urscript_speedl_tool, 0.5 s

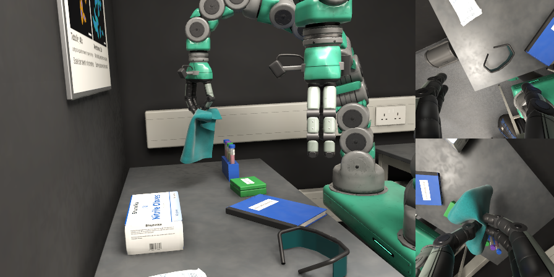R -31 111 1196, -3 100 3, -78 -4 63, 1, tips 0 -13 145, 12 5 146, -12 5 146. L 183 113 625, 0 100 0, 30 0 95, 126, tips 0 75 145, 12 -74 147, -12 -74 147. Camera 365, -1 16 99, 100 5 0

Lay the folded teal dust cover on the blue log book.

speedl(in_tool([0.078, -0.193, 0.019, -0.01, -0.01, 0.18]), a=5) # right
rq_move(255) # right
set_thumb([0.000, 0.000, 0.000]) # right
set_index([0.000, 0.000, 0.000]) # right
set_middle([0.000, 0.000, 0.000]) # right
speedl(in_tool([0.000, 0.000, 0.000, 0.00, 0.00, 0.00]), a=5) # left
rq_move(0) # left
set_thumb([0.000, 0.000, 0.000]) # left
set_index([0.000, 0.000, 0.000]) # left
set_middle([0.000, 0.000, 0.000]) # left
